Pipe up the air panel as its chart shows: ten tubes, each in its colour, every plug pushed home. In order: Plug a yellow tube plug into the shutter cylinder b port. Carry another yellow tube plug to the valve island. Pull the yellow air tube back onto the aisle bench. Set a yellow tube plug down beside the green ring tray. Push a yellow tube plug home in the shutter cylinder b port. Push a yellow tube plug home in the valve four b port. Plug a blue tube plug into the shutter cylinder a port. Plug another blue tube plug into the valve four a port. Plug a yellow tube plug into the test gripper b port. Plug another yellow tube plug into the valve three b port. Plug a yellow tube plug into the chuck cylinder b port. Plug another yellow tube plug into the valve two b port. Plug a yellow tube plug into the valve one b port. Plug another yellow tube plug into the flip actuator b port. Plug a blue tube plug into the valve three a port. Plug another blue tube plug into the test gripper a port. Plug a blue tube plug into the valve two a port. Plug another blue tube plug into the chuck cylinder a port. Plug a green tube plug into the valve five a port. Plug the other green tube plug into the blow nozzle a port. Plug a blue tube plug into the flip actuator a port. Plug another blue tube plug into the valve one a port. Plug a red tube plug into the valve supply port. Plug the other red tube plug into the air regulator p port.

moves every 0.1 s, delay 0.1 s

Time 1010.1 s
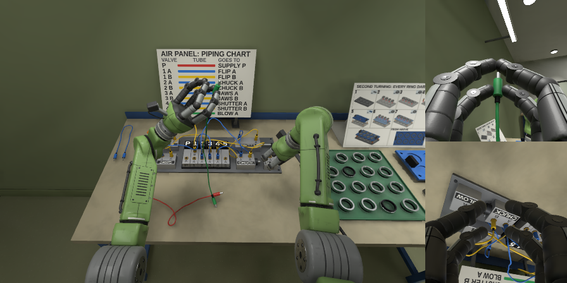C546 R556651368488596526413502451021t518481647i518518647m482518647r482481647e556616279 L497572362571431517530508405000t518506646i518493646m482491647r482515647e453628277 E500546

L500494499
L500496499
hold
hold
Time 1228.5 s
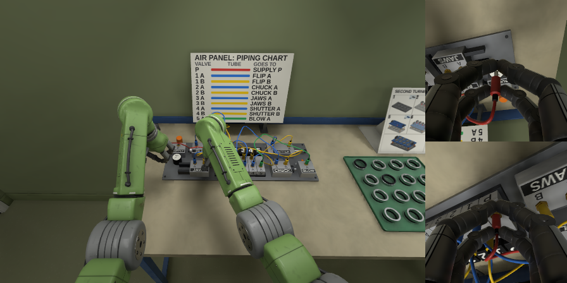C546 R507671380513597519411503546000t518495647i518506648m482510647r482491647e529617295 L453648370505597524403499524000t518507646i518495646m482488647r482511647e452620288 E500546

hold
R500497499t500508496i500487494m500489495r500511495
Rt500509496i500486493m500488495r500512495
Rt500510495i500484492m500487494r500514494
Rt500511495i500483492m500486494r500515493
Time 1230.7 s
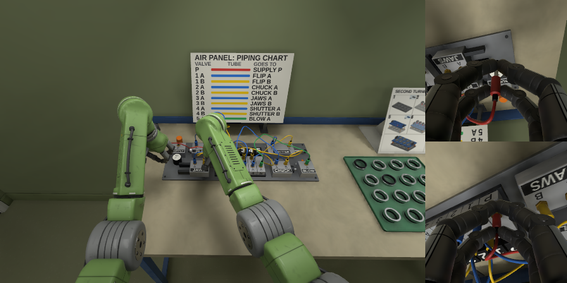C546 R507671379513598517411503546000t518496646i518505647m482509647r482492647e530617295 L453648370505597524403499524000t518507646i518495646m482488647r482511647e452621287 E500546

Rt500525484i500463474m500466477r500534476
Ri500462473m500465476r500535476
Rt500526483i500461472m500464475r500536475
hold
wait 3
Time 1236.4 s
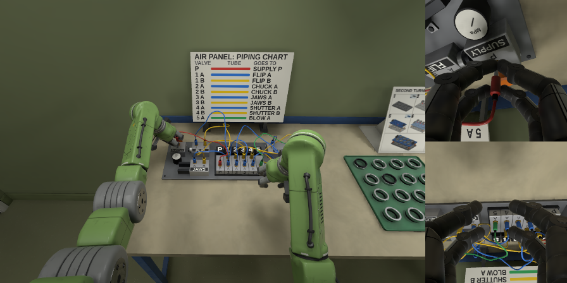C546 R551648346503595531400502502030t518477647i518523647m482523647r482477647e551627258 L457668409522590538411502547000t518507646i518495646m482488647r482511647e449615309 E500546

R502499499
hold
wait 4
R499500499
hold
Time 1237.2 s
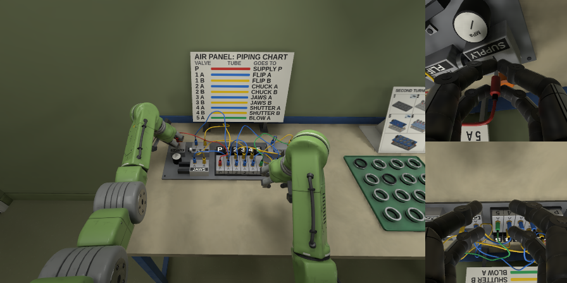C546 R552648346503595531400503501030t518477647i518523647m482523647r482477647e551627258 L457669409522590538411502546000t518507646i518495646m482488647r482511647e449615309 E500546

hold
hold
L500500500
L500501501
L499503501
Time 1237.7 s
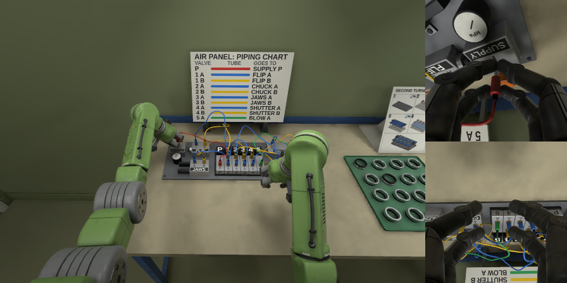C546 R552648346503595531400503501030t518477647i518523647m482523647r482477647e551627258 L457669409522590538411502546000t518507646i518495646m482488647r482511647e449615309 E500546

L499503500
L500503499
L500504499
L500504499
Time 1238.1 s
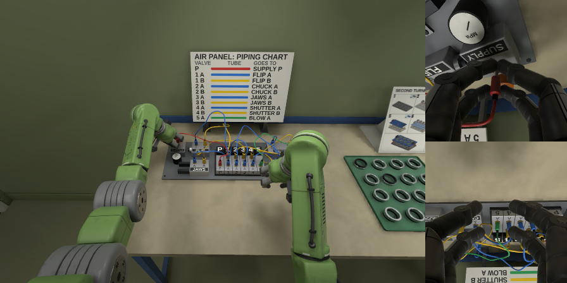C546 R552648346503595531400503501030t518477647i518523647m482523647r482477647e551627258 L457670409522590538411502546000t518507646i518495646m482488647r482511647e449615309 E500546

L500504498
hold
hold
hold
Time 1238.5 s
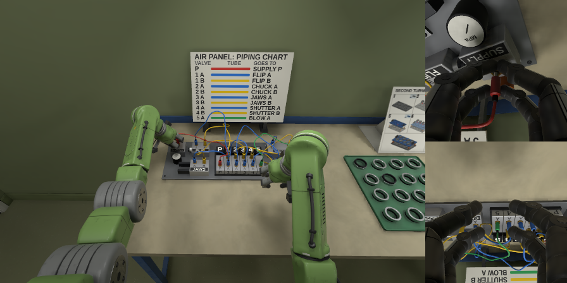C546 R552648346503595531400503501030t518477647i518523647m482523647r482477647e551628259 L457672410522590539411502546000t518507646i518495646m482488647r482511647e449615310 E500546

L500502499
L500503498
hold
hold
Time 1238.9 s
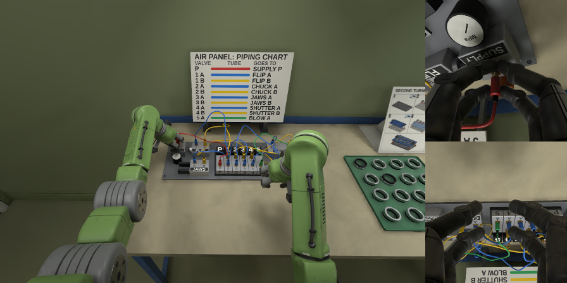C546 R552648346503595531400503501030t518477647i518523647m482523647r482477647e551628259 L457672410522590539411502546000t518507646i518495646m482488646r482511647e449615310 E500546

hold
L500500498
Lr500493497
L500499499t500500499i500501499m500505498r500496498
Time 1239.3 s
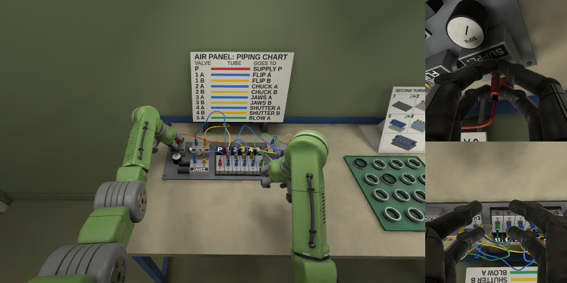C546 R552648346503595531400503501030t518477647i518523647m482523647r482477647e551628259 L457672410522590538411502546000t518507646i518495646m482488646r482511647e449616310 E500546

Lt500505500i500494500m500500499r500501499
Lt500508501i500490501m500496500r500504500
Lt500507501m500496500r500505500
L500499498i500494501m500496500
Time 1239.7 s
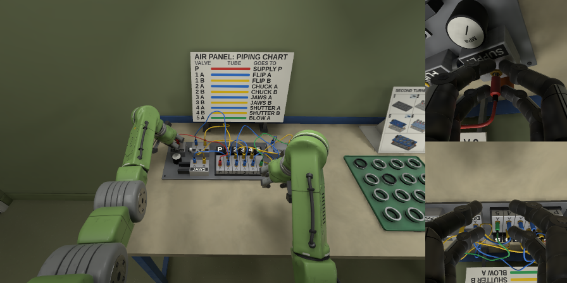C546 R552648346503595531400503501030t518477647i518523647m482523647r482477647e551627258 L457672410522590538411502546006t518512646i518490646m482487646r482513646e449615310 E500546

Lm500498500r500502500
hold
hold
L501496499497499502500
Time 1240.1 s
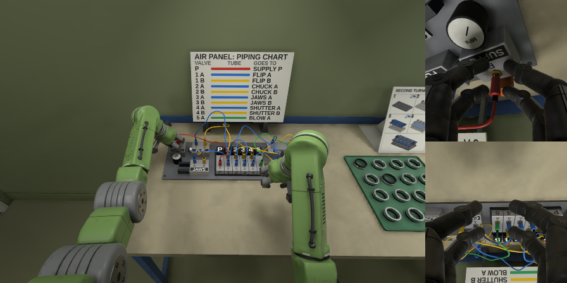C546 R552648346503595531400503501030t518477647i518523647m482523647r482477647e551627258 L457672409522590538411502546015t518516646i518484647m482484646r482516647e449616309 E500546

L501493498494498504500
L502490498493497505500
L502491497493497505500
L501491497493497505500
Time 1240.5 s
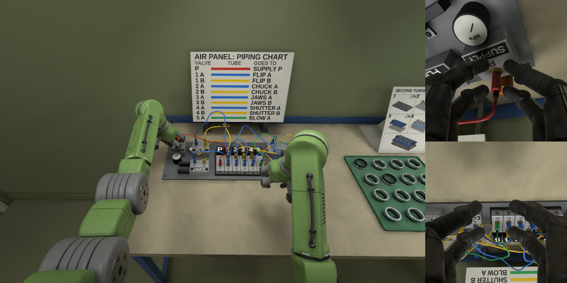C546 R552648346503595531400503501030t518477647i518523647m482523647r482477647e551627258 L457669409516594532410501544015t518516646i518484647m482484646r482516647e450611312 E500546

L501492497493497505500
L501494497495498504500
hold
hold
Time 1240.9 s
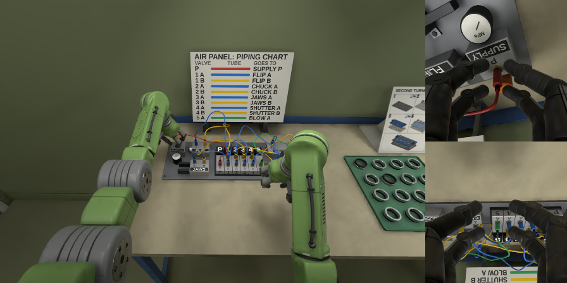C546 R552648346503595531400503501030t518477647i518523647m482523647r482477647e551627258 L457667408509597524409499540015t518516646i518484647m482484646r482516647e453604316 E500546

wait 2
L499499499
L498499499
hold
L499499498
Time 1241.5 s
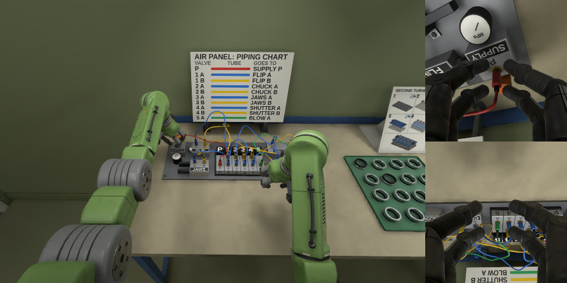C546 R552648346503595531400503501030t518477647i518523647m482523647r482477647e551627258 L457667408509597524409499540015t518516646i518484647m482484646r482516647e453604317 E500546

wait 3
Lt500498500i500503500m500502500r500497500
Lt500496500i500505500m500504500r500495500
Lt500496500i500505500m500504500r500495500
Lt500496500i500506500m500504500r500495500
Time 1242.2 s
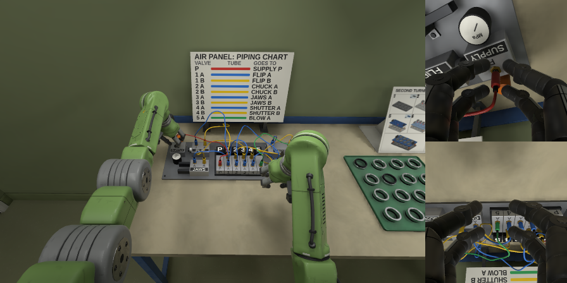C546 R552648346503595531400503501030t518477647i518523647m482523647r482477647e551627258 L457667408509597524409499540011t518514646i518486647m482485646r482514647e453604317 E500546

Lt500496500i500506500m500504500r500495500
Lt500496500i500506500m500504500r500495500
Lt500496500i500505500m500505500r500497500
Lt500496501m500499500r500500499
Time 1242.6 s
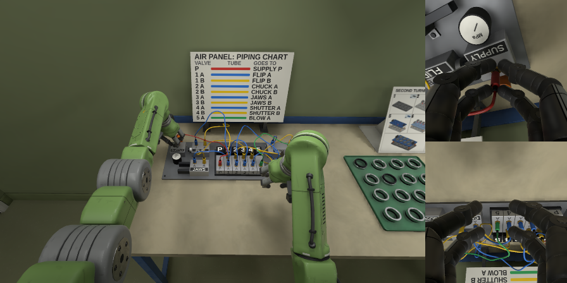C546 R552648346503595531400503501030t518477647i518523647m482523647r482477647e551627258 L457667408509597524409499540000t518509646i518493647m482489647r482509647e453604317 E500546

Lt500497499i500506497m500506498r500493497
L500502498t500490494i500518490m500518491r500481491
L500504498t500481488i500530481m500530483r500469482
L500505497t500474484i500537474m500538476r500462475
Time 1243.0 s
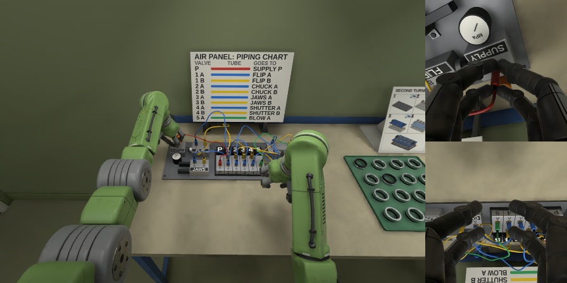C546 R552648346503595531400503501030t518477647i518523647m482523647r482477647e551627258 L457667408509597524409499540000t518507647i518495647m482490647r482508646e453604317 E500546

L500507497i500536474m500537476r500463475
L500509497m500537476
L500511497
L500512496
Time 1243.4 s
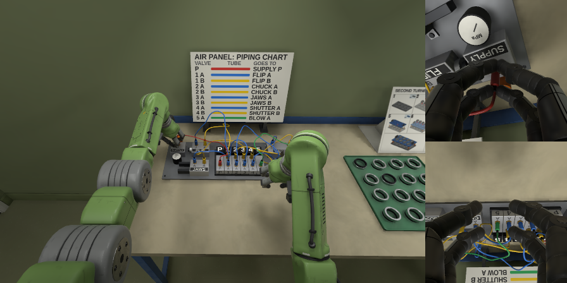C546 R552648346503595531400503501030t518477647i518523647m482523647r482477647e551628259 L457668409509596525409498540000t518506646i518496646m482491646r482507646e452604317 E500546

L500513496
L500513496
L499513495
L499513494
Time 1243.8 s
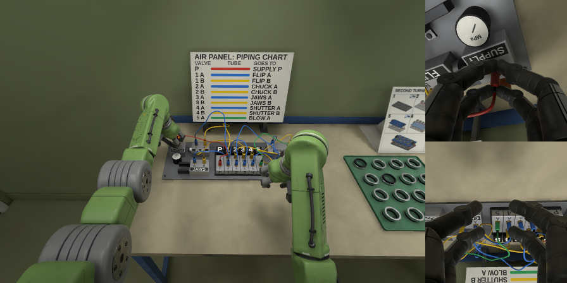C546 R552648346503595531400503501030t518477647i518523647m482523647r482477647e551628259 L457669409510596526409498540000t518505646i518496646m482491646r482507646e452605317 E500546

hold
hold
L500511494
L500509495
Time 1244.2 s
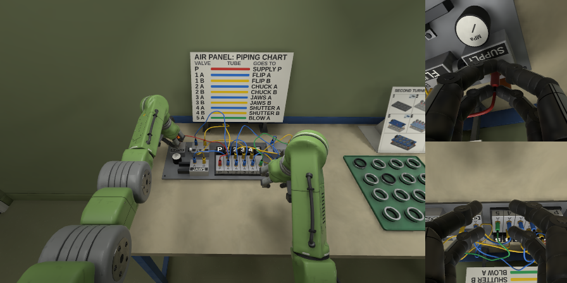C545 R552648346503595531400503501030t518477647i518523647m482523647r482477647e551628260 L457669409510596527408498540000t518505646i518496646m482491646r482507646e452605317 E500546

L500506495
L500504495
L499502496
L499500496
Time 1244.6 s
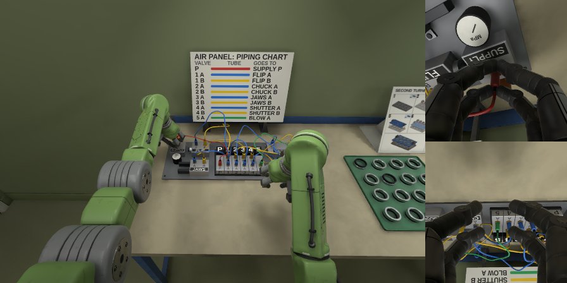C546 R552648346503595531400503501030t518477647i518523647m482523647r482477647e551627259 L457669408510596526408498540000t518505646i518496646m482491646r482507646e452605317 E500546

L499498496
L499496497
hold
hold
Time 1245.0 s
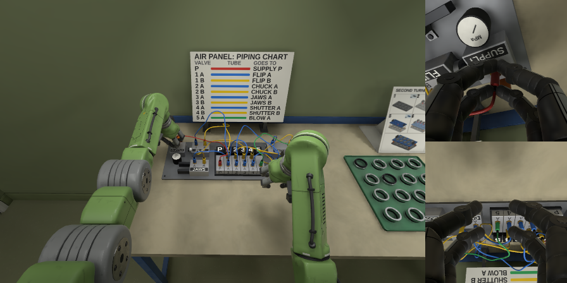C546 R552648345503595531400503501030t518477647i518523647m482523647r482477647e551627258 L457669408509597524409499540000t518505646i518496646m482491646r482507646e452604316 E500546

L500498497
Lt500476485i500535475
L500499498t500484490i500525483m500527484r500473483
Lt500499497i500504495m500508495r500493495
Lt500510501i500488500m500494500r500509500
Lt500511501i500486501m500491500r500511500
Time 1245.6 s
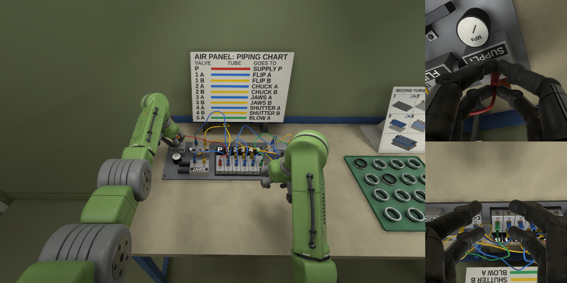C546 R552648345503595531400503501030t518477647i518523647m482523647r482477647e551627258 L457669408509597524409499540000t518507645i518495645m482490646r482508646e453604317 E500546

Lt500509502m500491501r500511501
Li500494501m500495501r500506501
Lm500499500r500502500
Lr500499500
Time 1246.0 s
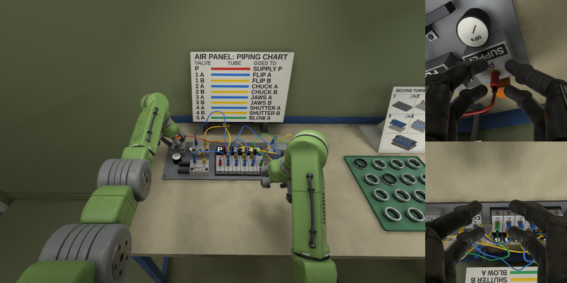C546 R552648346503595531400503501030t518477647i518523647m482523647r482477647e551627258 L457669408509597524409499540019t518517647i518483646m482482646r482518646e453604317 E500546

L500499498m500501500r500499500
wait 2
L498496494
L497492490
L494487485501500500500
L493483481501500499500
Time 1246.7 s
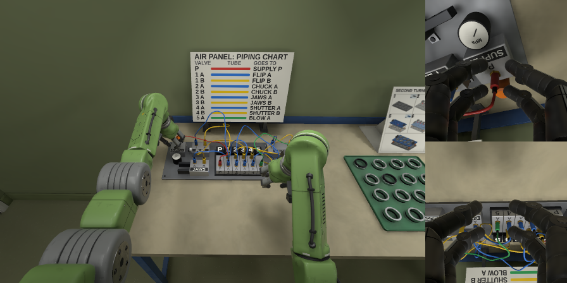C546 R552648345503595531400503501030t518477647i518523647m482523647r482477647e551627258 L456667406509597524409498540019t518517647i518483646m482482647r482518646e452606315 E500546

L493481479501500499500
L493481479502500499500t500503500i500497500m500497500r500503500
L493482478t500508500i500492500m500492500r500508500
L492484477501500499500t500513500i500487500m500486500r500514500
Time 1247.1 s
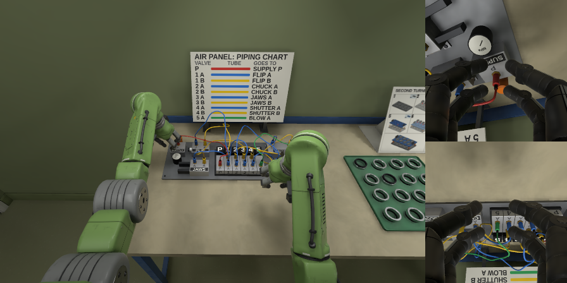C546 R552648346503595531400503501030t518477647i518523647m482523647r482477647e551627258 L453660399510596527408498540020t518518647i518482646m482482647r482518647e451612307 E500546

L492484477501500499500t500512500i500487500m500487500r500513500
L491485477501500499500
L491485477501500499500
L491485476501499499500
